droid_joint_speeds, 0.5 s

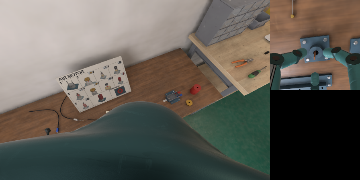R joints -99 19 75 -11 -55 -164, 19 470 40, 0 0 -100, -7 -100 0, 50, tips 0 -26 154, 24 14 153, -39 23 153. Torso joints 727. Base. Camera 91 9 840, 44 6 -90, 14 -99 0

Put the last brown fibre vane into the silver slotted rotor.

[0.00, 0.00, 0.00, 0.00, 0.00, 0.00, 0.74, 0.000, 0.017, 0.000, -0.008, -0.005, 0.003, 0.000, 0.000, 0.000, 0.000, 0.000, 0.000, 0.000]
